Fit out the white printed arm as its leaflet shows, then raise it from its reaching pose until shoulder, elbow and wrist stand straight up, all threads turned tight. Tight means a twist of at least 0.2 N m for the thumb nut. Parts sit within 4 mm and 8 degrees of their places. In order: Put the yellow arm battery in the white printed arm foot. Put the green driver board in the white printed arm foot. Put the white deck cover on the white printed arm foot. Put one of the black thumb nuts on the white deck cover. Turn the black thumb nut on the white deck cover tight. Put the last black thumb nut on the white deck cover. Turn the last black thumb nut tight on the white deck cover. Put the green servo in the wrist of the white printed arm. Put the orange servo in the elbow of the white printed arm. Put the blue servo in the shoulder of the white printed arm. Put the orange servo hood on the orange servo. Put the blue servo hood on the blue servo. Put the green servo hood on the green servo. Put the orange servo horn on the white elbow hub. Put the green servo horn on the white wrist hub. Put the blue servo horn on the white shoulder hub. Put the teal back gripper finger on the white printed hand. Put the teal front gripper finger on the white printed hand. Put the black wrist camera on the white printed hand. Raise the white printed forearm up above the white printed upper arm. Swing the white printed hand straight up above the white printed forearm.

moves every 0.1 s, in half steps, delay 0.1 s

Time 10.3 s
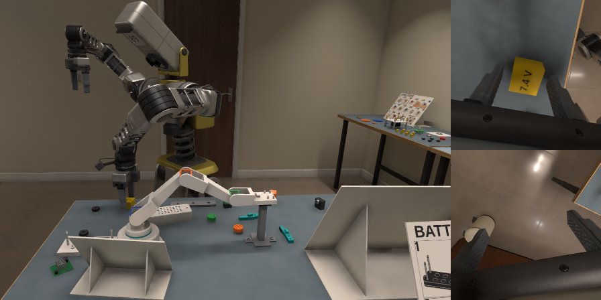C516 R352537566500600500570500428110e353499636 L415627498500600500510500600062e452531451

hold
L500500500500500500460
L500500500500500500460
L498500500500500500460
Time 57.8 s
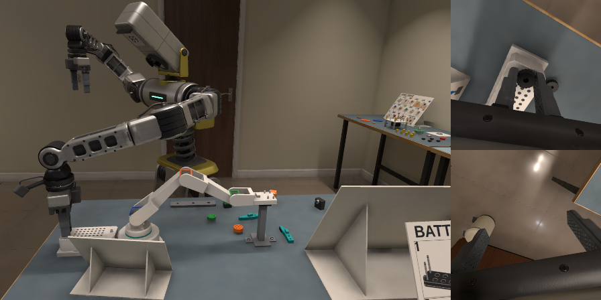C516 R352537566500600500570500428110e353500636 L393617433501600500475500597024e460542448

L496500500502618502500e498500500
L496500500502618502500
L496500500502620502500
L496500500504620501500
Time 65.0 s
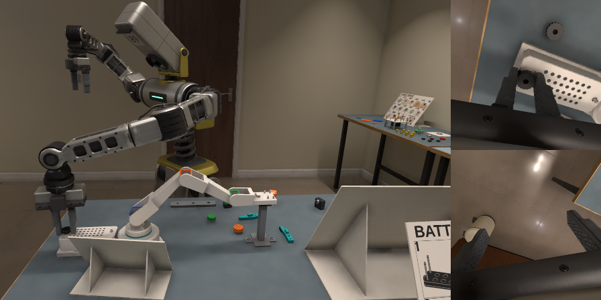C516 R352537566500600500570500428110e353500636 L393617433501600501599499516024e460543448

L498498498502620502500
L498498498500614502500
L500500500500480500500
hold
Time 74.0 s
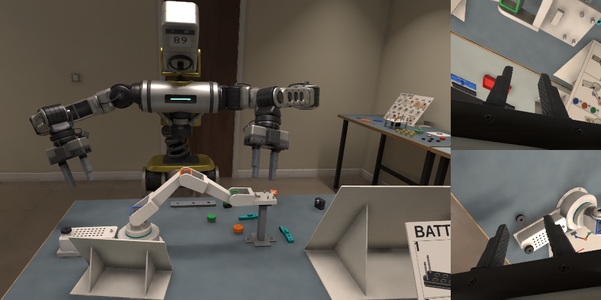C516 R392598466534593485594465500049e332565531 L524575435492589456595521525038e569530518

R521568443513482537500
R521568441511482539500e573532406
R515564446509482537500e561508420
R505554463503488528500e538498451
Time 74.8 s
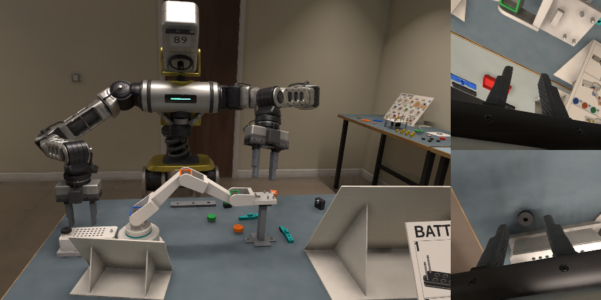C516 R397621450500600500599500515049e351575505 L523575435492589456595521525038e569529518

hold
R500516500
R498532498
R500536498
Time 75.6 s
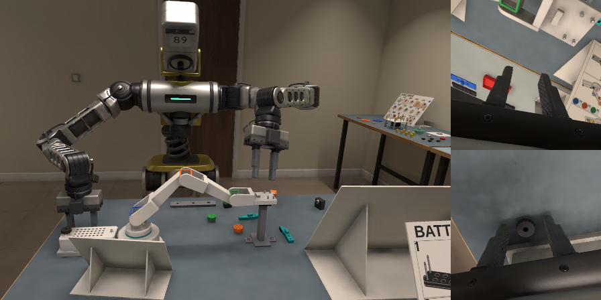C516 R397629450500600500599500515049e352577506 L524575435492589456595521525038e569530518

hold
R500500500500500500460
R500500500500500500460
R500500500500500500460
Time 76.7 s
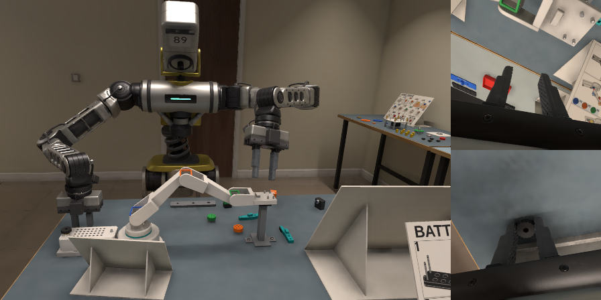C516 R397629450500600500599500515024e352577506 L524575435492589456595521525038e569530518

R531418488500502498500
R562418478500504496500e528466448
R584434463495504495500e544464436
R593458450493502495500e565480437
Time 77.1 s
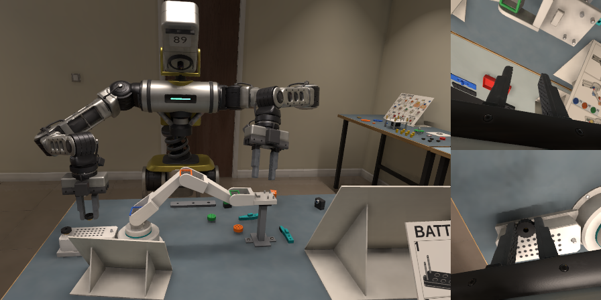C516 R405612446502600499599498513024e354572500 L523575435492589456595521525038e569529518

R583482453500502500500e574488444
R564496466505502505500e566478451
R536514481505500505500e539486473
R511526495
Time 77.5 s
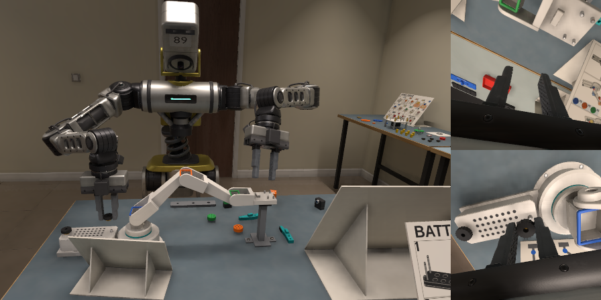C516 R421608437501600499599500512024e368567487 L524575435492589456595521525038e569530518

R500522500
hold
hold
hold
R500502500
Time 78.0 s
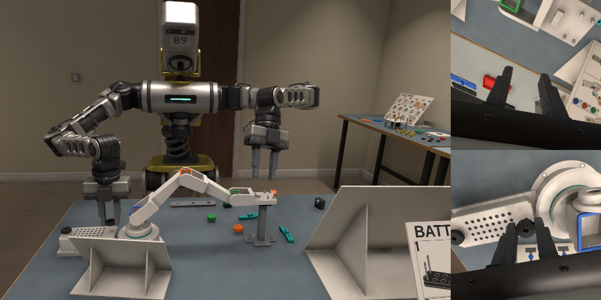C516 R422612437500600500599500512024e370568486 L524575435492589456595521525038e569530518

R500504500
R502508500
R502510498
R502510498
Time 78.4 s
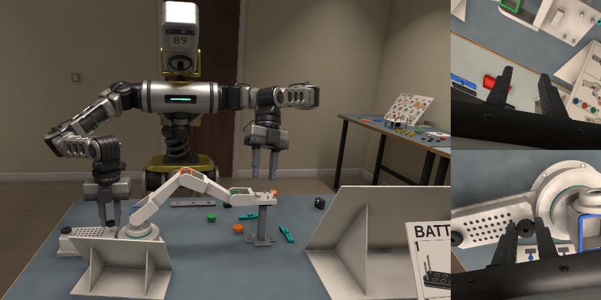C516 R422613437500600500599500512024e370568486 L524575435492589456595521525038e569530518

R500510500
R500510502
R500508500
R500508500
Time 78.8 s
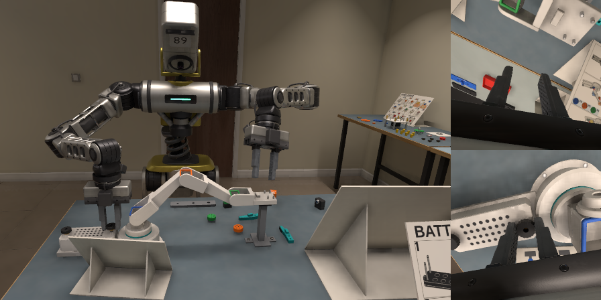C516 R422615437500600500599500512024e370569487 L524575435492589456595521525038e569530518

R500510500
R500512500
R500500500
hold
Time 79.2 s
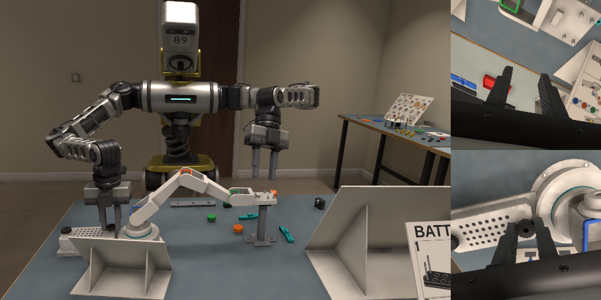C516 R422616437500600500599500512024e370569487 L524574435492589456595521525038e569530518

hold
hold
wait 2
R500500500500508500500
R500500500500550500500
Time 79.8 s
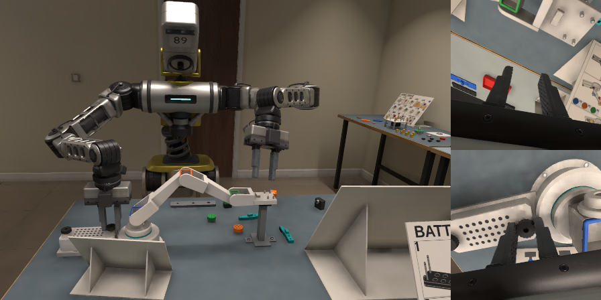C516 R422616437500600500599500512024e370569487 L524575435492589456595521525038e569530518

R500500500500594500500
R500500500500614500500
R500500500500618500500e513522506
R500502500500618500500
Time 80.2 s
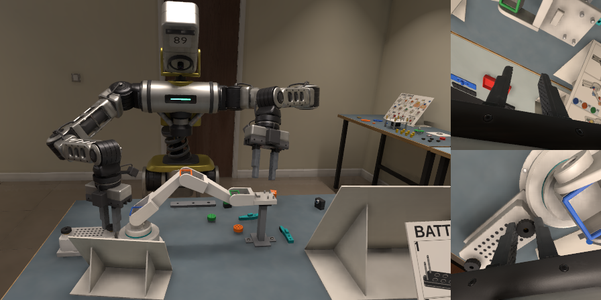C516 R422616437500600500590500456024e371571487 L524575435492589456595521525038e569530518

R500502500500618500500
R500502500500618500500
R500502500500618500500e504508501
R500502500500618500500e498498498
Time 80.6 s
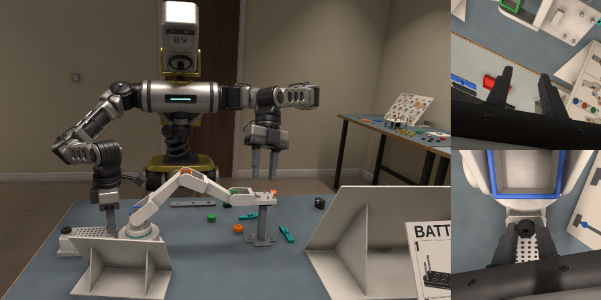C516 R422616436500600500523500403024e374575489 L524575435492589456595521525038e569530518

R500502500500618500500
R500502500500618500500e500498500
R500502500500618500500
R500500500500618500500e498498500
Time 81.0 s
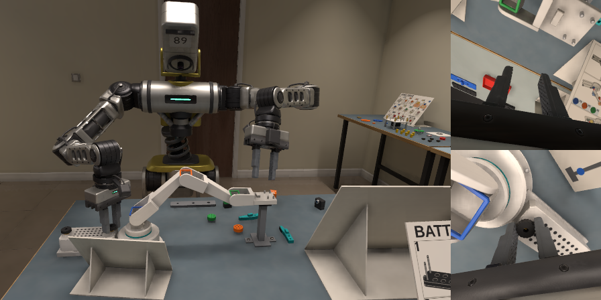C516 R422616436500600500440500420024e374575489 L524574435492589456595521525038e569530518

R500500500500618500500
R500500500500618500500e498498500
R500500500500618500500
R500500500500618500500e498498498
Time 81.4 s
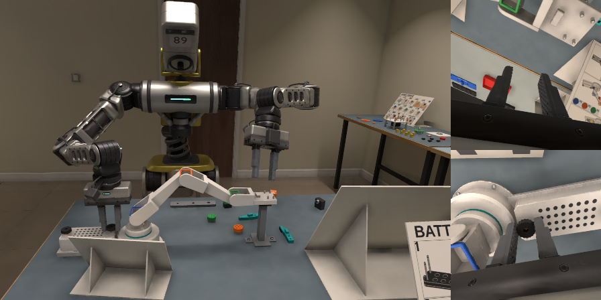C516 R422616436500600500400500495024e374575489 L523575435492589456595521525038e569530518

R500500500500618500500
R500500500500618500500e498498500
R500500500500620500500
R500500500500620500500e496496500
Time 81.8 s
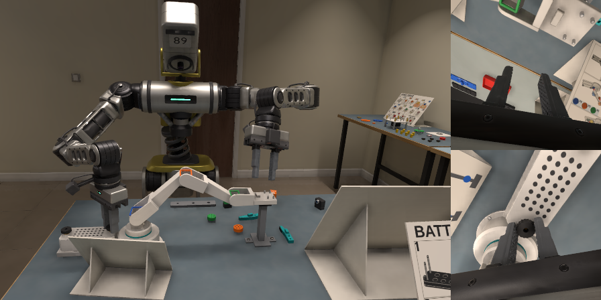C516 R422616437500600500432500574024e374575489 L524575435492589456595521525038e569530518

R498500500500618500500
R500500500500618500500
R500500500500610500500
R500500500500570500500
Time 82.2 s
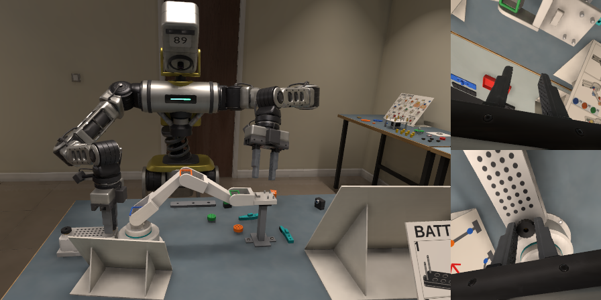C516 R422616437500600500514500599024e375577489 L524575435492589456595521525038e569530518

R500500500500526500500
hold
hold
R500500500500500500514
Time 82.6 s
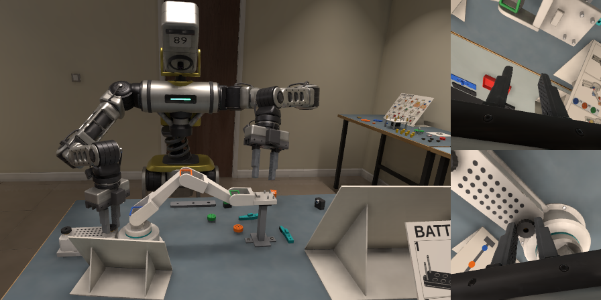C516 R422616437500600500544500590024e376578490 L524575435492589456595521525038e569530518

R500500500500500500512
hold
hold
R500500500500492500500
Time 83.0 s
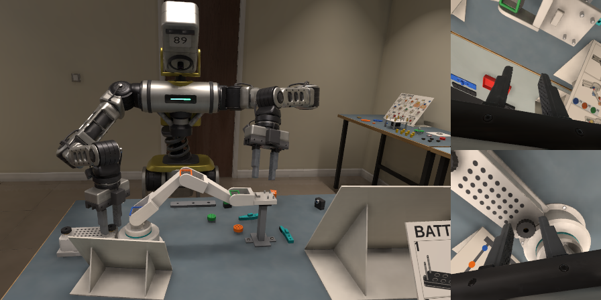C516 R422616437500600500544500590036e376578490 L524575435492589456595521525038e569530518

R500502500500452500500
R500502500500408500500
R500500500500388500500
R500500500500384500500
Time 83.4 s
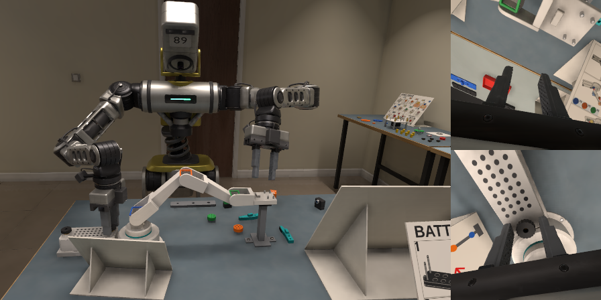C516 R422616437500600500500500600036e375576489 L524575435492589456595521525038e569530518

R502498500500382500500
R500500500500382500500
R500500500500384500500
R500500500500384500500
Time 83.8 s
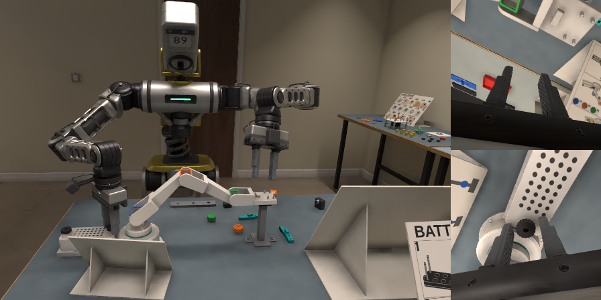C516 R422616437500600500423500564036e372571487 L524575435492589456595521525038e569530518

R500500500500382498500
R500500500500382500500
R500500500500384500500
R500498500500384500500
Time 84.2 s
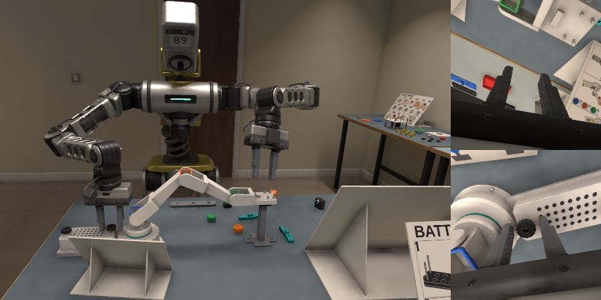C516 R422616437500600500402500482036e370567486 L523575435492589456595521525038e569530518

R500500498500384500500
R500500500500382500500
R500500500500382500500
R500498500500384500500
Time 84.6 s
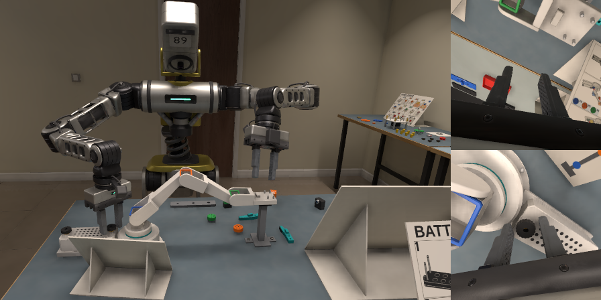C516 R422616436500600500450500413036e369564485 L524575435492589456595521525038e569530518

R498500500500384500500
R500500500500384500500
R500500500500384500500
R500500500500382500500
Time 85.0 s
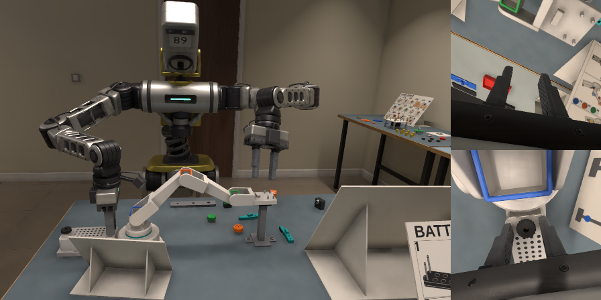C516 R422616436500600499534499406036e368561485 L523575435492589456595521525038e569530518

R500500500500382500500
R500500500500384500500
R500500500500384500500
R500500500500382502500
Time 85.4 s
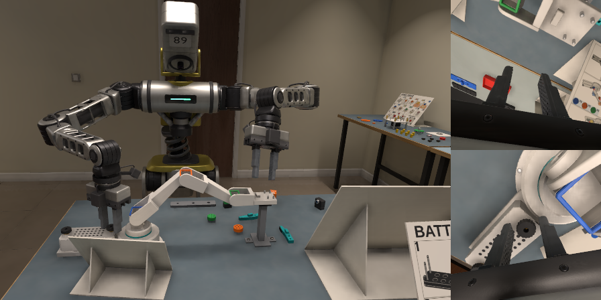C516 R422616437500600499594499465036e367558484 L524575435492589456595521525038e569530518

R500500500500382502500
R500498500500392500463
R500500500500432500500
R500500500500474500500
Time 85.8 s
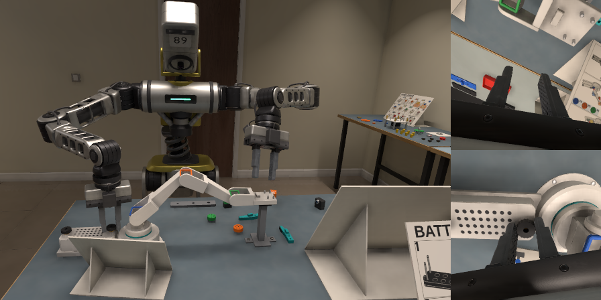C516 R422616437500600499590500544024e367556484 L524575435492589456595521525038e569530518

hold
R500500500500508500500
R500500500500550500500
R500500500500594500500
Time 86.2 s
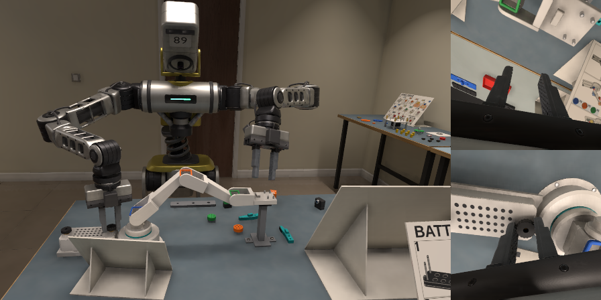C516 R422616437500600499591500542024e367556483 L524575435492589456595521525038e569530518

R500500500500616500500
R500500500500618500500e502516504
R500500500500618500500
R500500500500620500500
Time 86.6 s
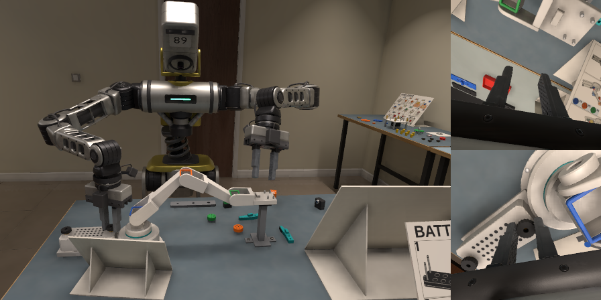C516 R422616437500600500592500461024e367558484 L524575435492589456595521525038e569530518

R500500500500620500500
R500500500500618500500
R500500500500618500500
R500500500500620500500
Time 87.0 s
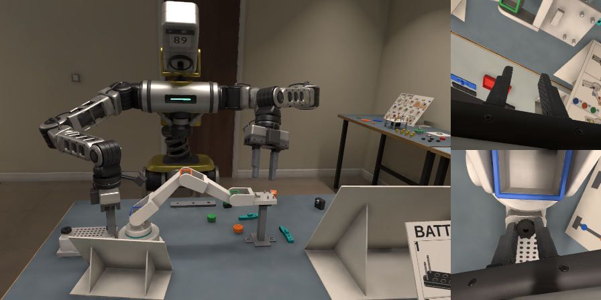C516 R422616436499600500528500404024e368561484 L524575435492589456595521525038e569530518

R500500500500620500500
R500500500500620500500
R500500500500618500500
R500500500500618500500
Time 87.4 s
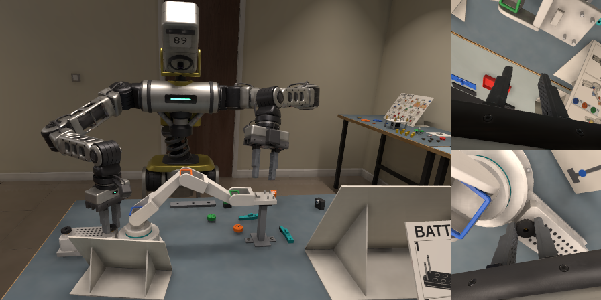C516 R422616436500600500443500418024e369563485 L524575435492589456595521525038e569530518

R500500500500620500500
R500502500500620500500e505522507
R500502500500618500500
R500502500500618500500
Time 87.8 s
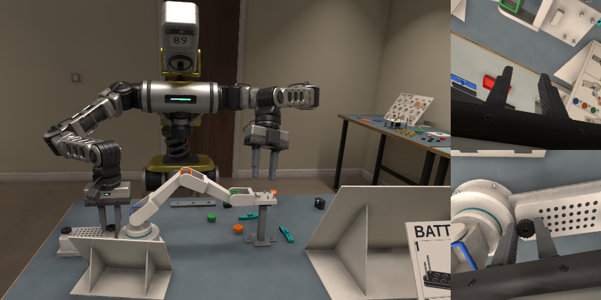C516 R422616436500600500400500493024e370567486 L524575435492589456595521525038e569530518

R500500500500620500500
R500500500500620500500
R500500500500618500500
R500500500500618500500
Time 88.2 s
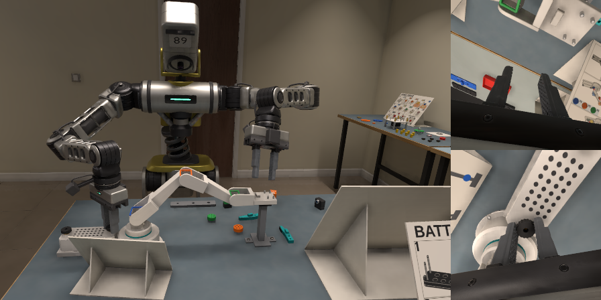C516 R422616437500600500431500573024e371571487 L524575435492589456595521525038e569530518

R500502500500620500500
R500502500500620500500e517526508
R500502500500618500500
R500502500500610500500
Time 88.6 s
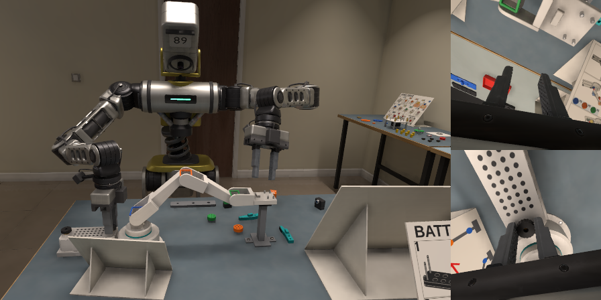C516 R422616437501600500513500599024e374575489 L524574435492589456595521525038e569530518

R500502500500570500500
R500502500500526500500
hold
hold
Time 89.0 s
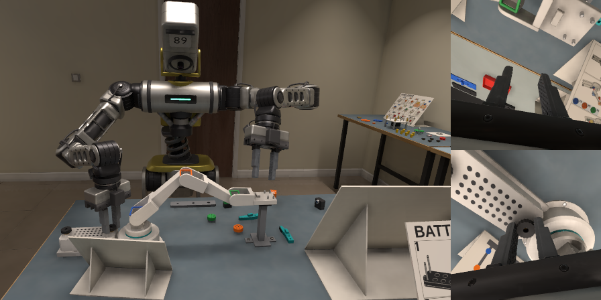C516 R422616437500600500552500585024e376578490 L524575435492589456595521525038e569530518

R500502500500500500514
R500502500500500500513
hold
hold
R500498500500492500500
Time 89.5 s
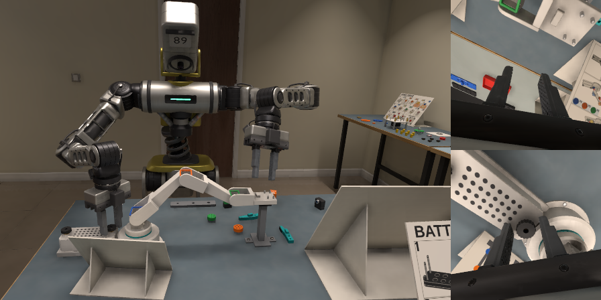C516 R422616437500600500553500585037e376578490 L524575435492589456595521525038e569530518

R500498500500450500500
R500498500500406500500
R500500500500386500500
R500500500500382500500
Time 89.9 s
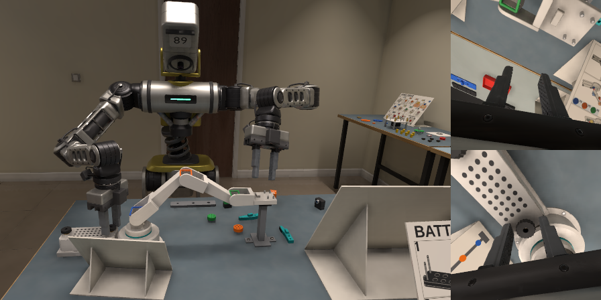C516 R422616437500600500519500598037e374576489 L524575435492589456595521525038e569530518

R500500500500380500500
R500500500500380500500
R500500500500380500500
R500500498500382500500
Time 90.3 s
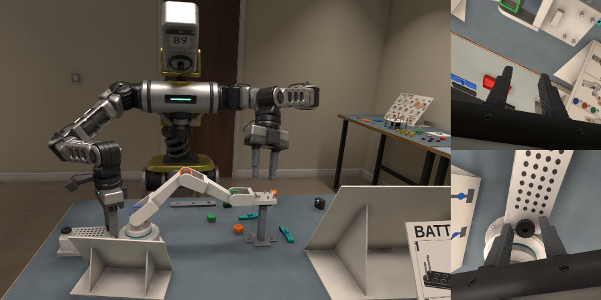C516 R422616437500600500436500577037e372571487 L524575435492589456595521525038e569530518

R500500500500382500500
R500500500500380500500
R500500500500380500500
R500500500500382500500
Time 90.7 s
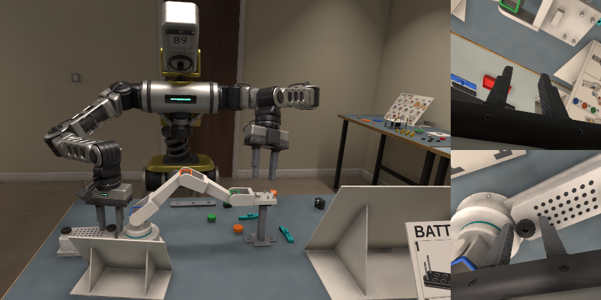C516 R422616437500600500400500499037e370567486 L524575435492589456595521525038e569530518

R500500500500382500500
R500500500500380500500
R500500500500380498500
R500500500500382500500
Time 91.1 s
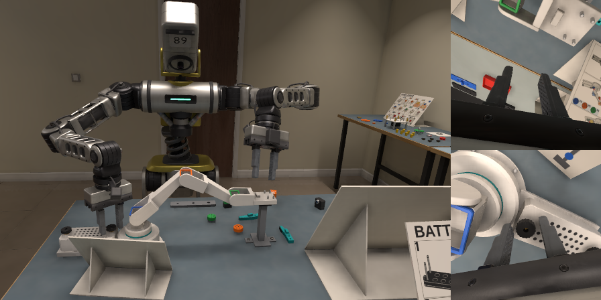C516 R422616436499600500438499422037e369564485 L524575435492589456595521525038e569530518

R500500500500382500500
R500498500500380500500
R500500500500380500500
R500500500500382500500
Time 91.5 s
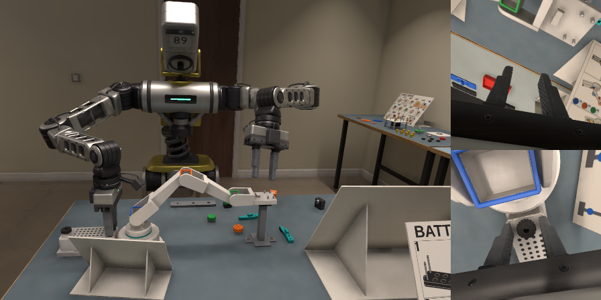C516 R422616436500600500521500402037e368561485 L524575435492589456595521525038e569530518

R500500500500382500500
R500500500500380500500
R500500500500380500500
R500500500500382502500
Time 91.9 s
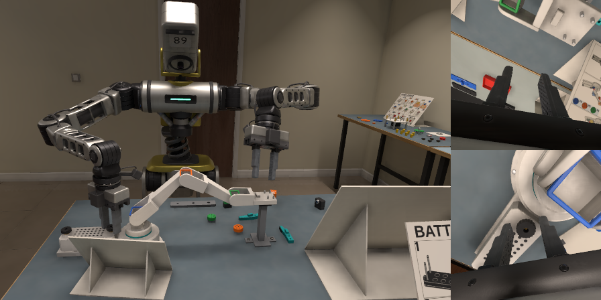C516 R422616437500600499589499455037e367558484 L524575435492589456595521525038e569530518

R500500500500382502500
R500500500500388500463
R500500500500430500500
R500500500500474500500
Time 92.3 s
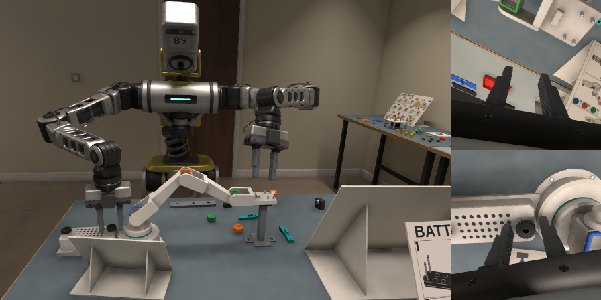C516 R422616437500600500592500539029e367556483 L524575435492589456595521525038e569530518

hold
R500500500500508500500
R500500500500550500500
R500500500500594500500
